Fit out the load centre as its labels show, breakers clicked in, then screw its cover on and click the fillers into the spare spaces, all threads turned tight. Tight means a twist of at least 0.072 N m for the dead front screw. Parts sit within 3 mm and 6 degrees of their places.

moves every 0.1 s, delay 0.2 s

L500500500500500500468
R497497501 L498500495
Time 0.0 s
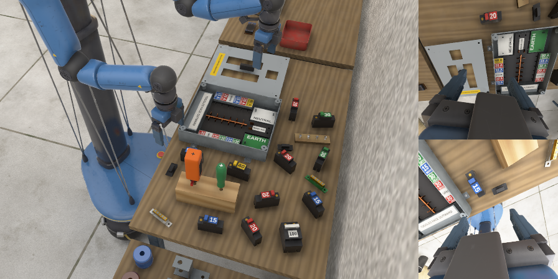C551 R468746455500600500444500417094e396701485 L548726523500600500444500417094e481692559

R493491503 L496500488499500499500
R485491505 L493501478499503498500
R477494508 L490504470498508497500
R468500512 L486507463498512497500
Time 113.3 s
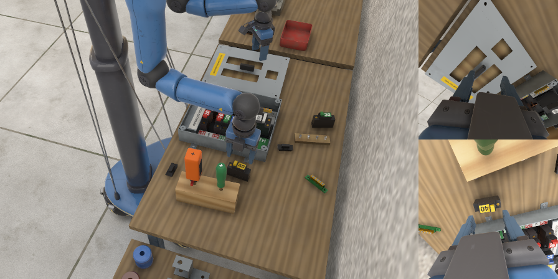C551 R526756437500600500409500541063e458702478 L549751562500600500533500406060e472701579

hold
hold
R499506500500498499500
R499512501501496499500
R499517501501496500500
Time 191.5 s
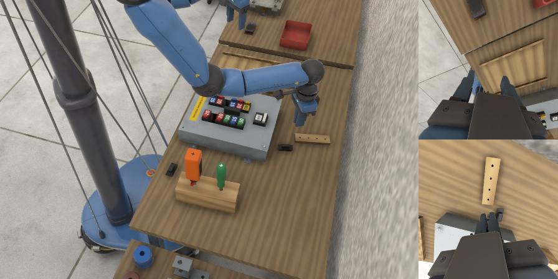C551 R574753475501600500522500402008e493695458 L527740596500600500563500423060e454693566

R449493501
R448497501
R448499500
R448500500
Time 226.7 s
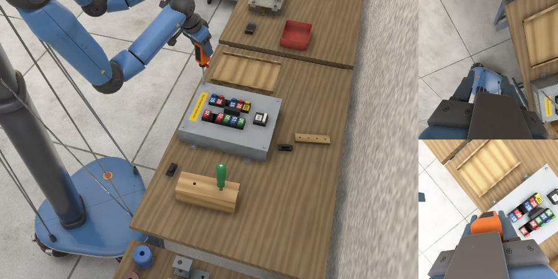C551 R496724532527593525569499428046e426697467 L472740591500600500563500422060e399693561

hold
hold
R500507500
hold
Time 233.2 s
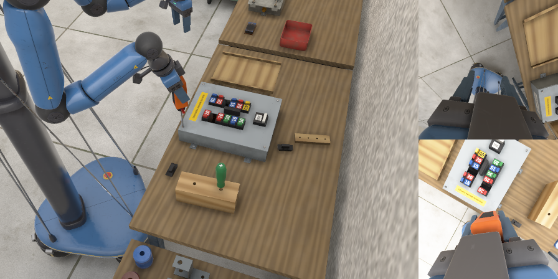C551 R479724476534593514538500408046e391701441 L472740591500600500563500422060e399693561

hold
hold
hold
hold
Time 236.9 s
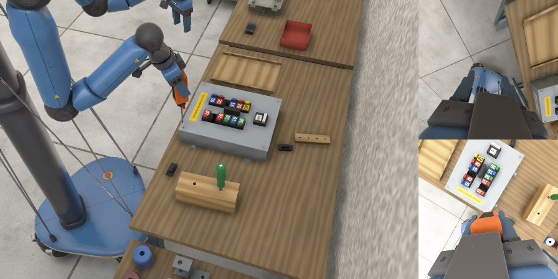C551 R481713469533594513537500407046e397702445 L472740591500600500563500422060e399693561

R510504448499517500500
R510504449499517500500
R510504449499517500500
R510505450499516499500
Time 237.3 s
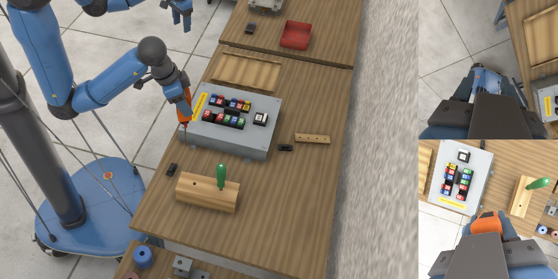C551 R486714446534594505513500401046e399702446 L472740591500600500563500422060e399693561

R509505451499515499500
R508505456500513499500
R507504465500510499500
R504505476499506499500
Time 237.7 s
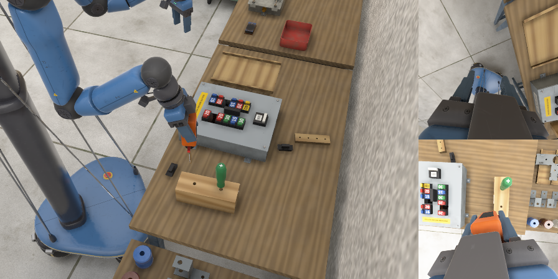C551 R490716424535594496490500401046e405702446 L472740591500600500563500422060e399693561

R503506486
hold
R500500499
R499499500
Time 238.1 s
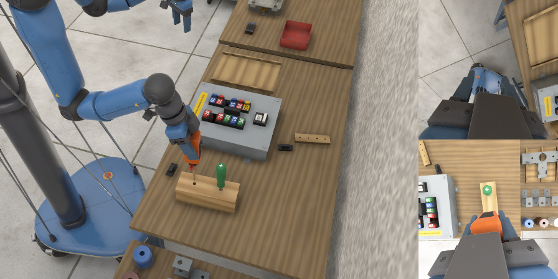C551 R492719415535593493482499402046e406702445 L472740591500600500563500422060e399693561

hold
hold
R499501501500501500500
R498504503
R498506502
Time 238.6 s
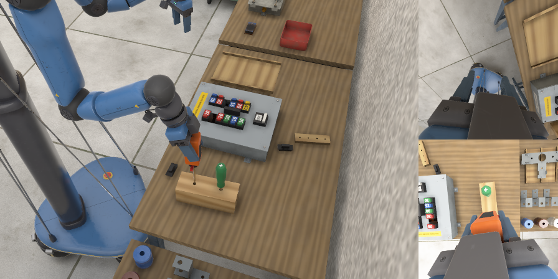C551 R492719415535593493482499402046e406702445 L472740591500600500563500422060e399693561

R499507501
R499507500
R499507500
hold
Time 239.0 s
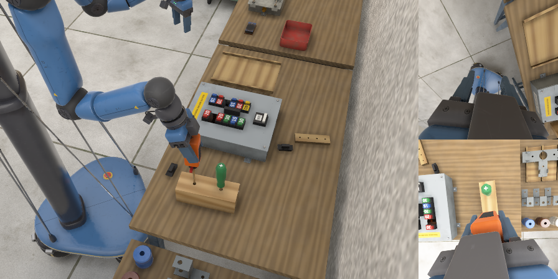C551 R492723416535593493482499402046e403702446 L472740591500600500563500422060e399693561

hold
hold
R499505500
R499513500
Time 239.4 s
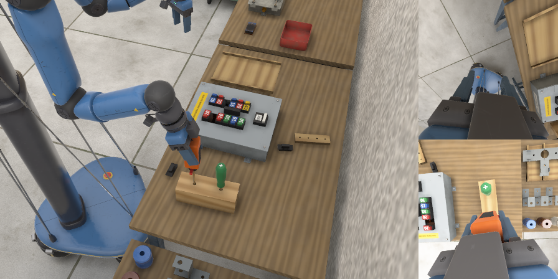C551 R492724416535593493482499402046e403702446 L472740591500600500563500422060e399693561

R500519500
R500522500
R499521500
R499517500
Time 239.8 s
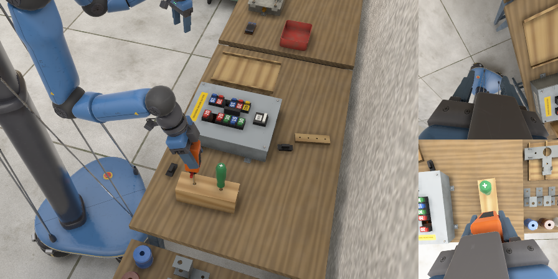C551 R492731416535593493482499402046e400702447 L472740591500600500563500422060e399693561

R499511501
R499506501
R499503500
R499502500500500500522
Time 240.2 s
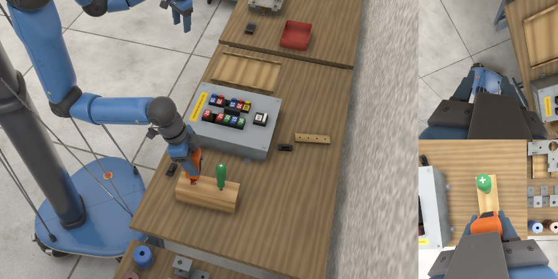C551 R492738416535593493482499402046e398702448 L472740591500600500563500422060e399693561

hold
hold
hold
hold
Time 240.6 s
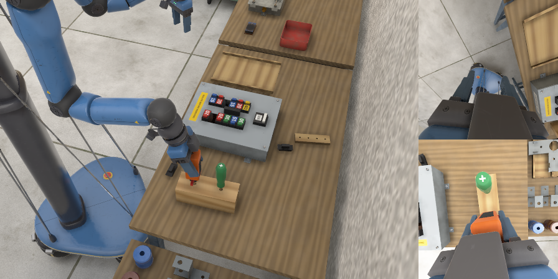C551 R491739416536593493482499402046e398702448 L472740591500600500563500422060e399693561

hold
R500498500
R500490500
R500481500
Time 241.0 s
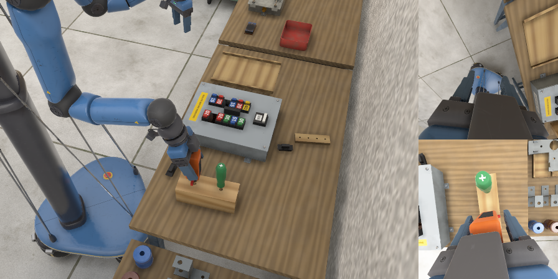C551 R491739416535593493482499402068e398702448 L472740591500600500563500422060e399693561

R500473500
R500466500501500500476
R499459500501500501500
R495457502501501502500
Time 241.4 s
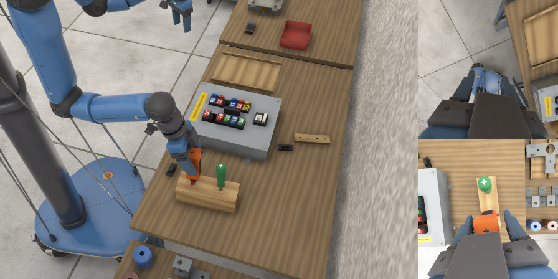C551 R491730416535593493482499402068e401702447 L472740591500600500563500422060e399693561

R485472510502502505500
R475492519502503507500
R471512526503504508500
R472526530503505509500
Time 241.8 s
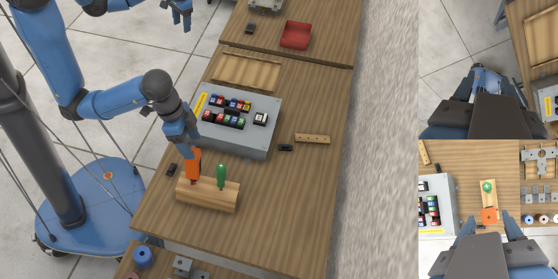C551 R487716419531595494479501402047e404702446 L472740591500600500563500422060e399693561

R475534529503505510500
R479539525503504510500
R483543520503504510500
R487545516503505509500
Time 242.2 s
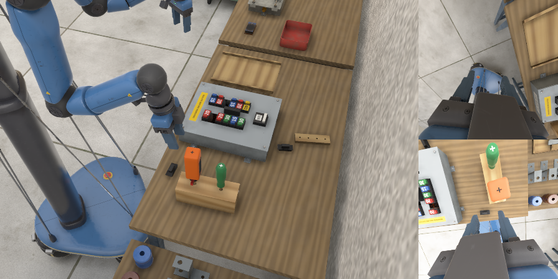C551 R475728431517599496472501404044e393702448 L472740591500600500563500422060e399693561

R490546512503504508500
R492547509502503506500
R495542506501502504500
R497536503501501502500
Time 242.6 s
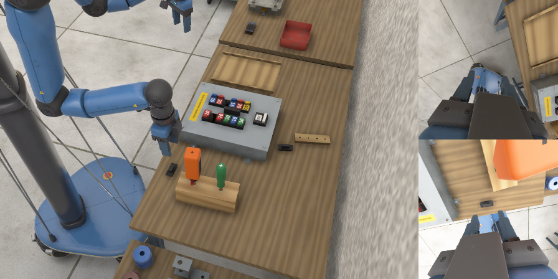C551 R469748438503600499466500406044e389701448 L472740591500600500563500422060e399693561

R499532502
R499527501
R500515500500500500500
R500504500
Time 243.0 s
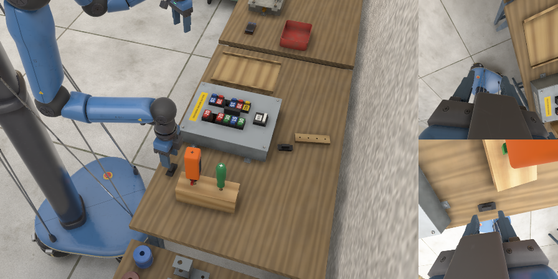C551 R468765439500600500464500407044e389701447 L472740591500600500563500422060e399693561

R500500500
hold
hold
R500504501
R500509503500499500500
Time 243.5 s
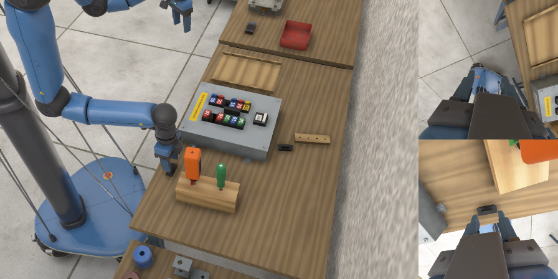C551 R468767439500600500464500407044e389701447 L472740591500600500563500422060e399693561

R500512502
R501514501
R500512500
R500508500500500499460
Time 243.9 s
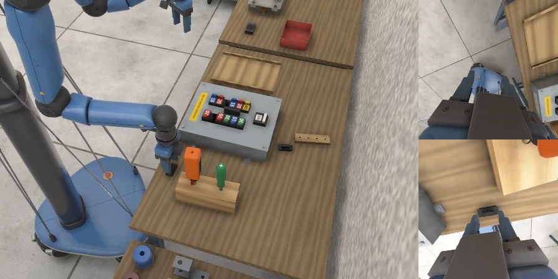C551 R468772440500600500465500406044e390701447 L472740591500600500563500422060e399693561

R500504500500500499460
R499502500500500500460
hold
R500500500500500500466
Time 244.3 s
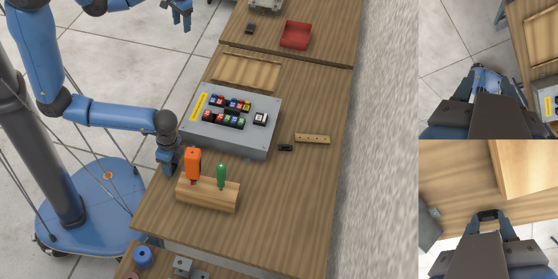C551 R468775440500600500465500406042e390701447 L472740591500600500563500422060e399693561

hold
hold
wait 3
R500491500
R500481501
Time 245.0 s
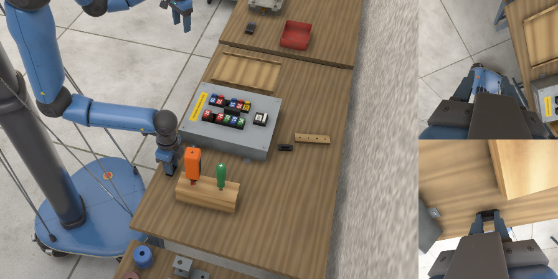C551 R468775440500600500465500406027e390701447 L472740591500600500563500422060e399693561

R502473503
R504466505500499500500
R509460511
R514459518500499501500
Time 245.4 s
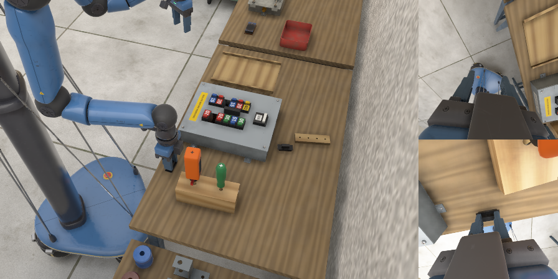C551 R469766441500600500465500406027e389701447 L472740591500600500563500422060e399693561

R520464526
R525472532
R528481537501499500500
R530489539501498500500
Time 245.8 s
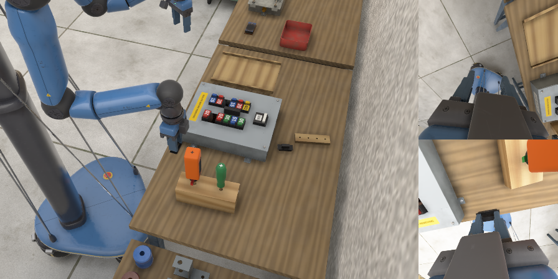C551 R476749450500600500467500406027e399702446 L472740591500600500563500422060e399693561

R531494541
R531498541
R531502540500499499500
R530505538
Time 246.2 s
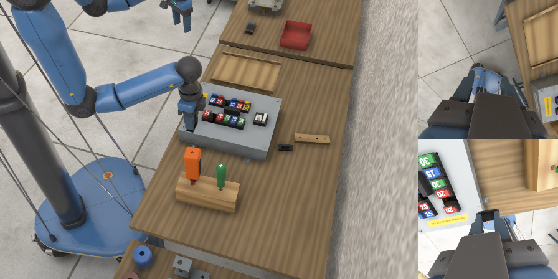C551 R489745468500600500468500405027e416701449 L472740591500600500563500422060e399693561

R525508532501499500500
R519512524
R511514514
R505512506
